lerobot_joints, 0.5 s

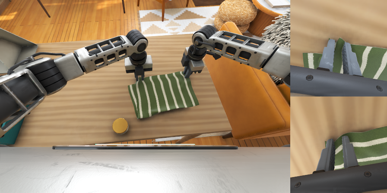R joints 59 36 -80 78 -112 77 -56, 486 -204 14, -1 0 -100, -99 -14 0, 15. L joints 55 11 -75 72 55 -85 64, 463 26 14, 0 -1 -100, 11 -99 1, 16. Torso joints 448. Base. Head 0 63. Camera 102 0 521, 45 0 -89, 0 -100 0
{"right_j1.pos": 59.5, "right_j2.pos": 35.6, "right_j3.pos": -80.2, "right_j4.pos": 77.6, "right_j5.pos": -112.2, "right_j6.pos": 76.9, "right_j7.pos": -55.7, "right_grip.pos": 13, "left_j1.pos": 54.7, "left_j2.pos": 11.1, "left_j3.pos": -74.6, "left_j4.pos": 71.6, "left_j5.pos": 55.4, "left_j6.pos": -85.2, "left_j7.pos": 63.5, "left_grip.pos": 14, "t1.pos": 447.8, "forward.pos": 0.0, "left.pos": 0.0, "turn_left.pos": 0.0, "pan.pos": 0.0, "tilt.pos": 63.0}

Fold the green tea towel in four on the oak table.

{"right_j1.pos": 59.2, "right_j2.pos": 35.5, "right_j3.pos": -80.2, "right_j4.pos": 77.0, "right_j5.pos": -112.2, "right_j6.pos": 76.4, "right_j7.pos": -56.2, "right_grip.pos": 9, "left_j1.pos": 54.5, "left_j2.pos": 11.1, "left_j3.pos": -74.8, "left_j4.pos": 71.2, "left_j5.pos": 55.1, "left_j6.pos": -85.1, "left_j7.pos": 63.4, "left_grip.pos": 9, "t1.pos": 447.3, "forward.pos": 0.0, "left.pos": 0.0, "turn_left.pos": 0.0, "pan.pos": 0.1, "tilt.pos": 63.0}
